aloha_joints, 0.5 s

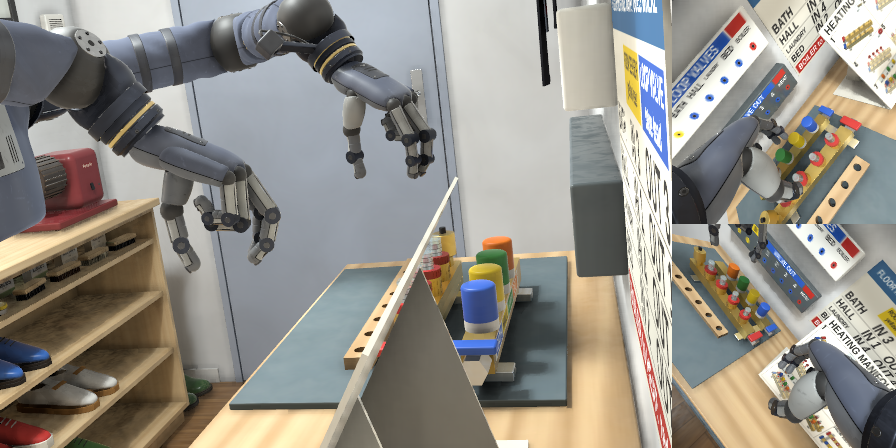R joints 118 66 -118 134 -117 60 -116, 458 -216 214, 0 0 -100, 98 20 0, 46, tips 15 16 124, 24 77 125, 6 77 125, -10 40 66, -21 39 59. L joints 95 31 -90 94 71 -62 39, 606 46 239, 1 0 -100, -87 49 -1, 68, tips 15 -5 124, 24 -89 126, 6 -89 125, -10 -40 66, -21 -39 59. Torso joints 754. Base. Camera 688 -990 399, -15 97 -21, 98 12 -14
[1.655, 0.543, -1.570, 1.641, 1.248, -1.074, 0.679, 0.71, 0.015, -0.005, 0.124, 0.024, -0.089, 0.126, 0.006, -0.089, 0.125, -0.010, -0.040, 0.066, -0.021, -0.039, 0.059, 2.060, 1.154, -2.067, 2.332, -2.045, 1.055, -2.021, 0.48, 0.015, 0.016, 0.124, 0.024, 0.077, 0.125, 0.006, 0.077, 0.125, -0.010, 0.040, 0.066, -0.021, 0.039, 0.059, 0.754, 0.000, 0.000, 0.000]

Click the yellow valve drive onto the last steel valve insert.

[1.661, 0.621, -1.561, 1.798, 1.229, -1.115, 0.754, 0.72, 0.015, -0.004, 0.124, 0.024, -0.089, 0.125, 0.006, -0.089, 0.125, -0.010, -0.040, 0.066, -0.021, -0.039, 0.059, 2.062, 1.155, -2.067, 2.333, -2.045, 1.057, -2.021, 0.47, 0.014, 0.016, 0.124, 0.024, 0.076, 0.125, 0.006, 0.076, 0.125, -0.010, 0.040, 0.066, -0.021, 0.039, 0.059, 0.754, 0.000, 0.000, 0.000]
